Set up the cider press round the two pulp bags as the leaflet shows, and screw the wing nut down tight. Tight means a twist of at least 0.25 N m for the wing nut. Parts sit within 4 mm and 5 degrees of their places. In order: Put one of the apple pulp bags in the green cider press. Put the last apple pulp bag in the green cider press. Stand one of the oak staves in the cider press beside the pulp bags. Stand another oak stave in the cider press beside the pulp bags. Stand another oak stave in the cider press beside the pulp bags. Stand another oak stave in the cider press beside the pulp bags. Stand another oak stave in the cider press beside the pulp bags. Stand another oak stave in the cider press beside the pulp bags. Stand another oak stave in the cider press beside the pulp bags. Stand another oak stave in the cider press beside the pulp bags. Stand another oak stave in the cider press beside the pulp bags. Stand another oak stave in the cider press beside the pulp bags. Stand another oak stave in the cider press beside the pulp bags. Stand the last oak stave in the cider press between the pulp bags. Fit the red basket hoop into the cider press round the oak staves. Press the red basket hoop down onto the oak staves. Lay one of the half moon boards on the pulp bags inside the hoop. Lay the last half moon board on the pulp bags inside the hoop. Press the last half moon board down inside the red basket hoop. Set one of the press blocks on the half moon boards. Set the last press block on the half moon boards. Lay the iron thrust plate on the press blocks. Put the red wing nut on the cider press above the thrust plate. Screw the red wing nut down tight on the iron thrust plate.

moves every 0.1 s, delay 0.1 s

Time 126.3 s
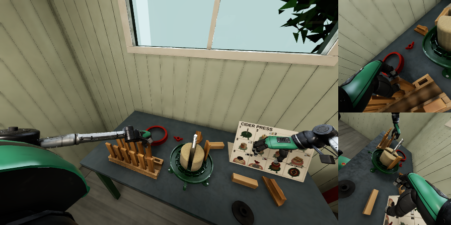C536 R617625328500600500415500552066t515506624i521587626m504587626r487587622l473589609e605570244 L467648368500600500464500407009t515466624i524443626m507442625r490460561l479460555e398562297

L500470500
L500469501
L500469500r500499498l500499499
L500469500
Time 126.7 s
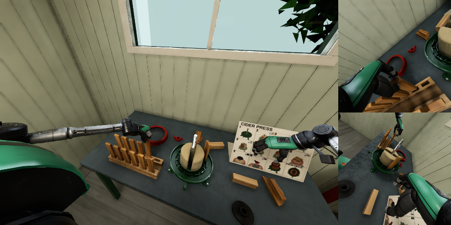C536 R617625328500600500415500552066t515506624i521587626m504587626r487587622l473589609e605570244 L467636368500600500464500407009t515466624i524443626m507442625r490459558l479460553e395556296

L500474500
L500480500t503479492r500499499l500499499
L500488500
hold
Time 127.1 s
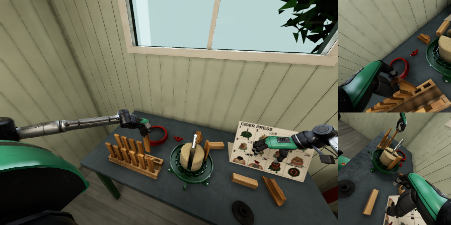C536 R617625328500600500415500552066t515506624i521587626m504587626r487587622l473589609e605570244 L467625368500600500464500407009t515466624i524443626m507442625r490458557l478459552e393552295

hold
hold
hold
L510498503500501500500e506502507
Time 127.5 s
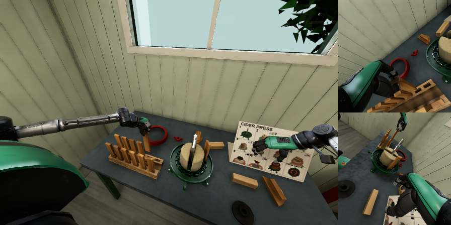C536 R617625328500600500415500552066t515506624i521587626m504587626r487587622l473589609e605570244 L467624368500600500464500407009t515466624i524443626m507442625r490458556l478458551e393551295

L522498508500503500500
L533498512500504500500
L540499513500505500500
L543497513500506500500
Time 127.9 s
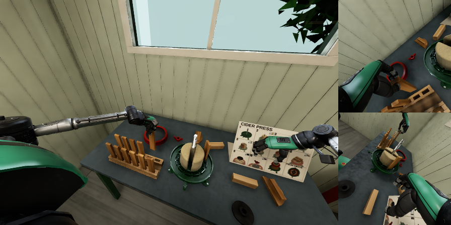C536 R618625328500600500415500552066t515506624i521587626m504587626r487587622l473589609e605570244 L477623372500600499460500409009t515466624i524443626m507442625r490458556l478458551e398555300

L542496512500506500500
L542496511500505499500t504479492i497512496r499499499
L541497512501505499500
L540498513501506500500
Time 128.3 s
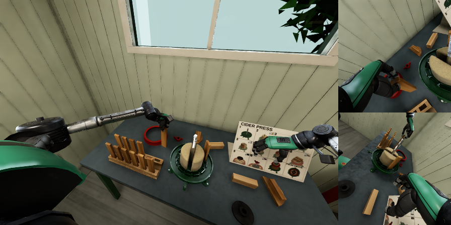C536 R617625328500600500415500552066t515506624i521587626m504587626r487587622l473589609e605570244 L496622377500600499452499412009t515466624i524443626m507442625r490457556l478458551e411563309

L540498513500506500500
L541498513500505500500
L542498513501505500500e538501513
L542498512501506499500
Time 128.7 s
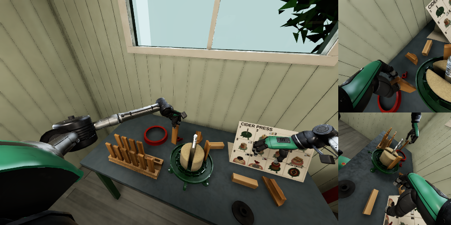C536 R617625328500600500415500552066t515506624i521587626m504587626r487587622l473589609e605570244 L516622383500600499444499417009t515466624i524443626m507442625r490457556l478458551e432566317

L541497511501506499500
L541498509501505499500
L542499506501505499500
L542499502500506500500
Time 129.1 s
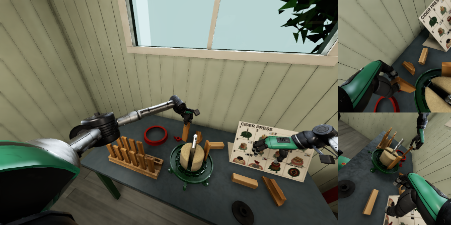C536 R617625328500600500415500552066t515506624i521587626m504587626r487587622l473589609e605570244 L533621387501600499437500422009t515466624i524443626m507442625r490457556l478458551e446566319

L542499497500506500500
L540500490501505500500
L537502483501505499500
L530504477501505499500
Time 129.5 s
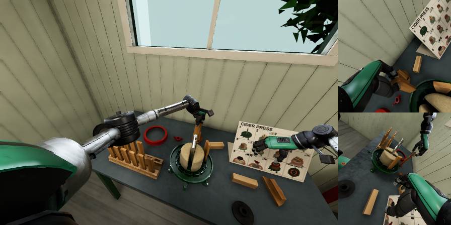C536 R617625328500600500415500552066t515506624i521587626m504587626r487587622l473589609e605570244 L550621384500600498431499428009t515466624i524443626m507442625r490457556l478458551e463565318

L522505474500505500500e506503497
L511505477500503500500
L500505483500502499500
L492505487
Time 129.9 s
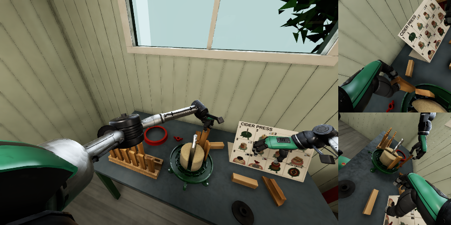C536 R617625328500600500415500552066t515506624i521587626m504587626r487587622l473589609e605570244 L558624373501600499426500432009t515466624i524443626m507442625r490457556l478458551e465567317

L489504489500500500500
L490504492
L494502495
hold
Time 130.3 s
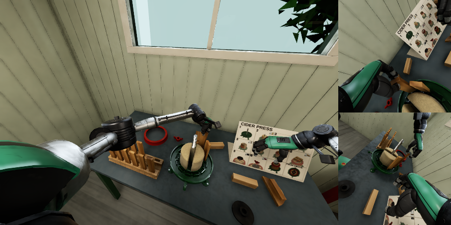C536 R618625328500600500415500552066t515506624i521587626m504587626r487587622l473589609e605570244 L555625370501600499426500432009t515466624i524443626m507442625r490457556l478458551e460569317

hold
hold
L500500499
L499502498499500499500
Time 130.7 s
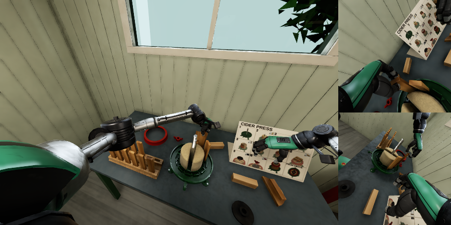C536 R617625328500600500415500552066t515506624i521587626m504587626r487587622l473589609e605570244 L554626370501600499426500432009t515466624i524443626m507442625r490457556l478458551e459569317

L498504498499500498500
L498504498499500498500
L499503498500500498500
L499503499
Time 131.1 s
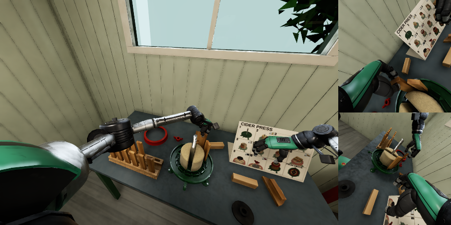C536 R617625328500600500415500552066t515506624i521587626m504587626r487587622l473589609e605570244 L554627369503600497426501432009t515466624i524443626m507442625r490457556l478458551e458571317

L499505500
L499506500
L500505499
L500505500
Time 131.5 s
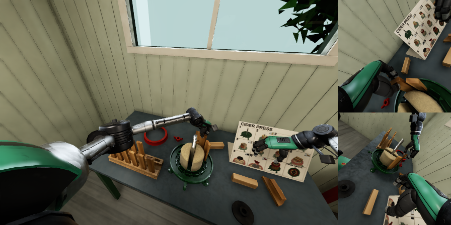C536 R617625328500600500415500552066t515506624i521587626m504587626r487587622l473589609e605570244 L553630369504600498426502432009t515466624i524443626m507442625r490457556l478458551e458572316

L499505500
L500505499
L500505500
L501505500
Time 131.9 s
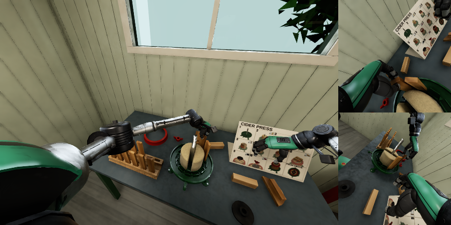C536 R617625328500600500415500552066t515506624i521587626m504587626r487587622l473589609e605570244 L554632368504600498426502432009t515466624i524443626m507442625r490457556l478458551e458572316

L501505499
L500505499
L499505499
L499505499
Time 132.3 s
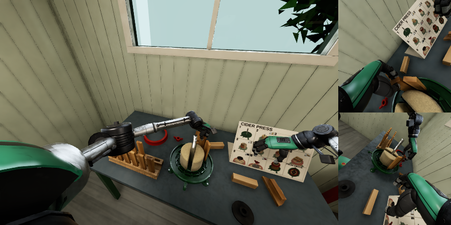C536 R617625328500600500415500552066t515506624i521587626m504587626r487587622l473589609e605570244 L554634369504600498426502432009t515466624i524443626m507442625r490457556l478458551e459573315

L499503500
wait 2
Lt503484495i498509497m499507498
Lt501495499i499503499m499502499
Lt500501500i500499500m500499500
L499502500t500501500i500499500
Lt500501500i500498500m501498500
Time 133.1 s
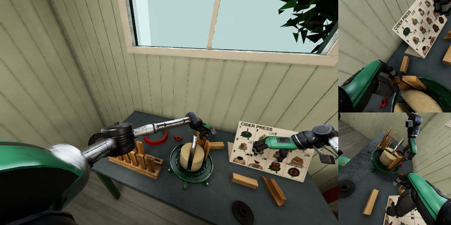C536 R617625328500600500415500552066t515506624i521587626m504587626r487587622l473589609e605570244 L554635369504600498426502432011t515467625i524442626m507441625r490457556l478458551e459574315

Lt500502500i500498500m500498500
L500499500t500505500i500493500m500494500r500501501l500501501
Lt500510499i500488499m500489500r500501502
Li500489499m499490500r500502506l501502505
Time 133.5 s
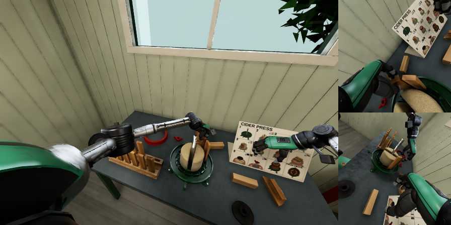C536 R617625328500600500415500552066t515506624i521587626m504587626r487587622l473589609e605570244 L553636368504600498426501432017t515470625i524438626m507438625r490457556l478459551e459574315

Lt500506500r500501504l501501504
Lr501503504l501502504
Lr501502503l500500504
L500498500r500501503l500500504
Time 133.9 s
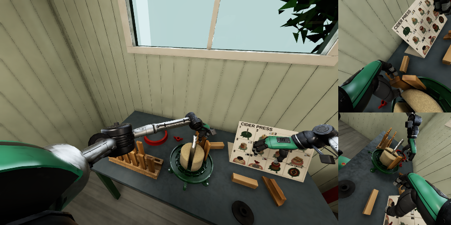C536 R617625328500600500415500552066t515506624i521587626m504587626r487587622l473589609e605570244 L553636368504600498426502432036t515479624i524428625m506428625r490460561l479461556e459574315

L500493500l500500502
L500486500r500500502
L499479501r500499501e496490506
L499477501r500499501
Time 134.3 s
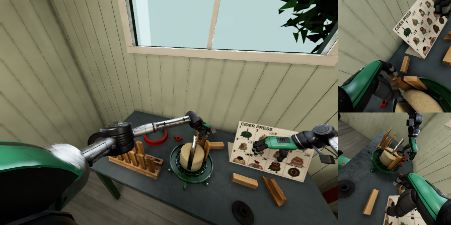C536 R617625328500600500415500552066t515506624i521587626m504587626r487587622l473589609e605570244 L553632369504600498426502432037t515479624i524427625m506428625r490461565l478461559e457572316

L499485501r500499501
L499495500
hold
hold
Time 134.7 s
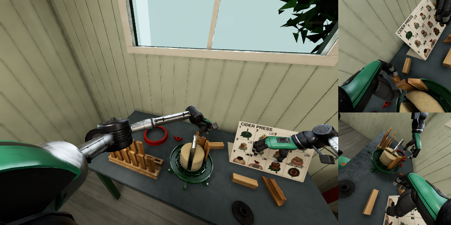C536 R617625328500600500415500552066t515506624i521587626m504587626r487587622l473589609e605570244 L553627369504600498426502432037t515479624i524427625m506428625r490460566l478461559e457570317

L494493508500498500500
L486487517500497500500
L476489520500496500500
L468494519500495501500
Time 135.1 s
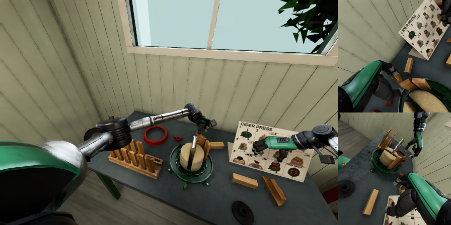C536 R617625328500600500415500552066t515506624i521587626m504587626r487587622l473589609e605570244 L549623374504600498429502430037t515479624i524427625m506428625r490460566l478461559e453569318

L462498512500495501500
L458500506500495500500
L456502501500494500500e462498496
L456503498500494501500
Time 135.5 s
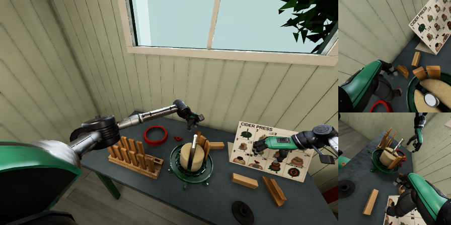C536 R617625328500600500415500552066t515506624i521587626m504587626r487587622l473589609e605570244 L534622379504600499434501425037t515479624i524427625m506428625r490460566l478461559e443569318

L456503497500495501500
L455504496499495501500
L455503495499495501500
L456503495500495501500
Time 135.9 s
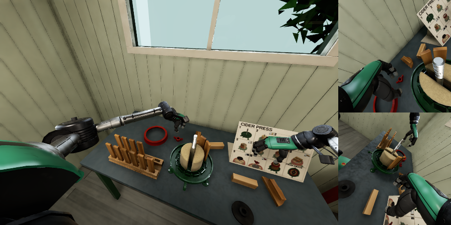C536 R617625328500600500415500552066t515506624i521587626m504587626r487587622l473589609e605570244 L515624378503600499440501420037t515479624i524427625m506428625r490460566l478461559e427568314

L458503496500495501500
L458503497500495501500
L457503497499494500500
L456503496499494500500
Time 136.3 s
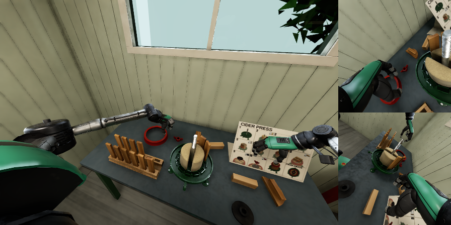C536 R617625328500600500415500552066t515506624i521587626m504587626r487587622l473589609e605570244 L496625376502600500447501415037t515479624i524427625m506428625r490460566l478461559e412565308

L456504496500495501500
L457504496500495501500
L458506496500495501500
L458510496500495501500
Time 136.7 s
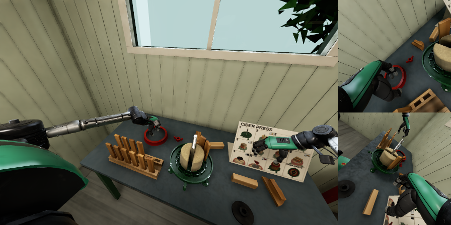C536 R618625328500600500415500552066t515506624i521587626m504587626r487587622l473589609e605570244 L474627375501600500455500411037t515479624i524427625m506428625r490460566l478461559e398557299

L460514496500495501500
L462517497500495500500
L469521498500495500500
L477523498
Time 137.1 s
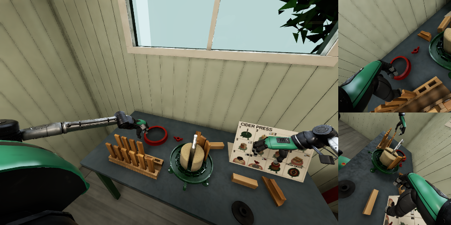C536 R617625328500600500415500552066t515506624i521587626m504587626r487587622l473589609e605570244 L459633374501600500461500408037t515479624i524427625m506428625r490460566l478461559e393553295

L488524499500498501500
L495524501500499501500
L499524500e507510506
L500522500
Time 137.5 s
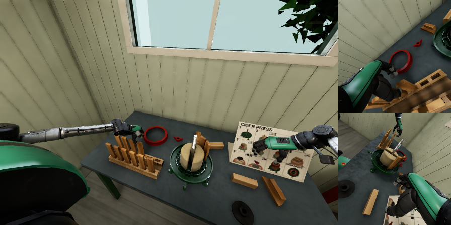C536 R617625328500600500415500552066t515506624i521587626m504587626r487587622l473589609e605570244 L453643373500600500464500407037t515479624i524427625m506428625r490460566l478461559e393556295

L501517500
L501511499
L501505500
hold
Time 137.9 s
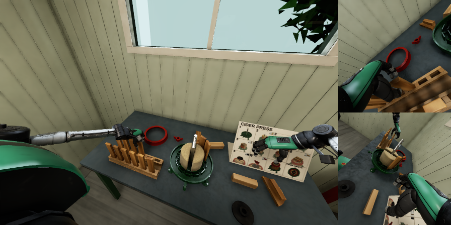C536 R617625328500600500415500552066t515506624i521587626m504587626r487587622l473589609e605570244 L453651373500600500464500407037t515479624i524427625m506428625r490460566l478461559e396559296

hold
hold
Lt500495500i500504500m500504500
hold
Lt500495500i500504500m500504500
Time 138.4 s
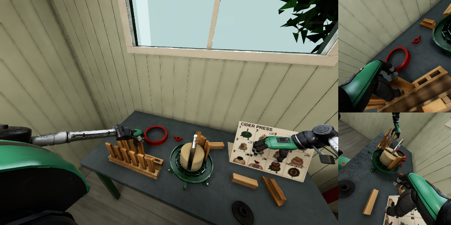C536 R617625328500600500415500552066t515506624i521587626m504587626r487587622l473589609e605570244 L453651373500600500464500407032t515477624i524429625m506430625r490460566l478461559e396559296

Lt500496500i500504500m500504500
Lt500496500i500504500m500504500
Lt500496500i500504500m500504500
Lt500496500i500504500m500504500
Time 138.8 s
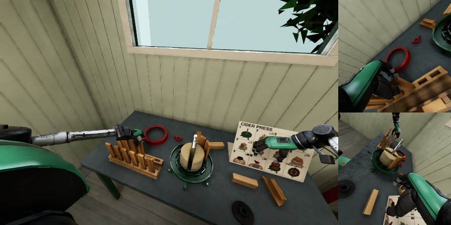C536 R617625328500600500415500552066t515506624i521587626m504587626r487587622l473589609e605570244 L453651373500600500464500407022t515471624i524434625m506435625r490460566l478461559e396559296

Lt500496500i500504500m500504500
Lt500496500i500505500m500504500
Lt500496500i500505500m500504500
Lt500496500i500505500m500504500
